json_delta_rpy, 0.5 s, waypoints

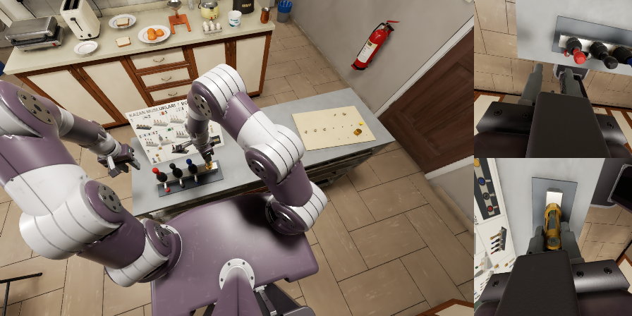R 405 16 1002, 0 0 -100, -95 -30 0, 26. L 395 305 1081, 0 0 -100, 1 -100 0, 33. Base. Camera 5 -16 1713, 45 -13 -89, -27 -96 0

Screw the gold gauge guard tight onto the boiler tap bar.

{"right": {"position": {"x": -0.5, "y": 0.1, "z": -1.0}, "rotation": {"roll": -0.1, "pitch": 0.0, "yaw": -48.0}, "grip": 0.23}, "left": {"position": {"x": -0.2, "y": 0.1, "z": 0.0}}, "base": {"forward": 0.0, "left": 0.1, "turn_left": 0.0}}
